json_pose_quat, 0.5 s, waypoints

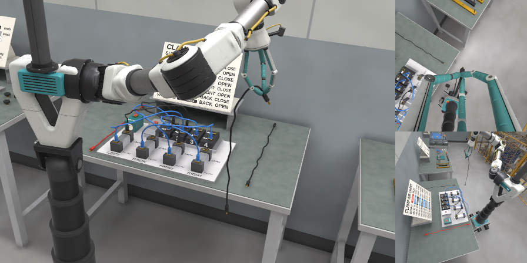R 131 -654 1333, 7 -25 -97, -99 12 -10, 2, tips 0 -7 200, 6 0 198, -7 7 200. Base. Camera -1025 -635 1803, 86 14 -48, 18 -98 5
{"arm": {"position": [0.131, -0.654, 1.333], "rotation": [0.059, 0.654, -0.745, 0.118], "gripper": 0.002, "thumb": [0.000, -0.007, 0.200], "index": [0.006, 0.000, 0.198], "middle": [-0.007, 0.007, 0.200]}, "base": [0.000, 0.000, 0.000]}

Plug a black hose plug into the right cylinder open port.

{"arm": {"gripper": 0.000, "thumb": [0.000, 0.002, 0.197], "index": [-0.002, -0.001, 0.196], "middle": [0.003, -0.001, 0.195]}}
